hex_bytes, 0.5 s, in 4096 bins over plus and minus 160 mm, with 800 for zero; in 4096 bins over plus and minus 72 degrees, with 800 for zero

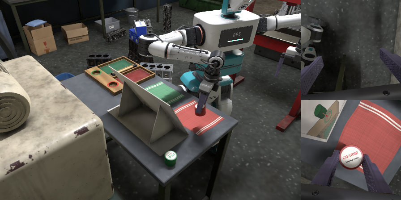R 240 690 863, -10 99 6, 49 0 87, 51. L 759 669 1083, 0 100 0, 75 0 -66, 128. Base. Camera 816, 0 60 80, 100 0 0

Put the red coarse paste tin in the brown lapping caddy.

8067FF800800800800B4080080080080080080000080080079F
